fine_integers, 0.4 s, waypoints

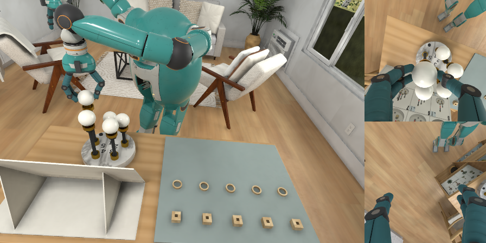R 353 -305 326, 0 0 -100, 0 100 0, 126, tips 0 -75 146, 12 74 147, -12 74 147. L 525 132 251, 0 -1 -100, -80 60 -1, 43, tips 0 30 145, 12 -30 147, -12 -30 146. Base. Camera 833 721 646, -66 -43 -62, -60 79 10
35255,-30471,32569,17,31389,28,12610,0,-7490,14558,1152,7365,14673,-1151,7365,14673,52499,13165,25070,-14014,28102,-105,4321,0,3029,14502,1151,-2969,14653,-1152,-3035,14612,0,0,0

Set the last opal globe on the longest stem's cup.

35286,-30456,32544,16,31390,28,12610,0,-7487,14560,1152,7360,14675,-1151,7360,14675,52491,13240,24954,-16063,27055,-51,4614,0,3289,14500,1152,-3187,14650,-1152,-3251,14614,0,-1,0
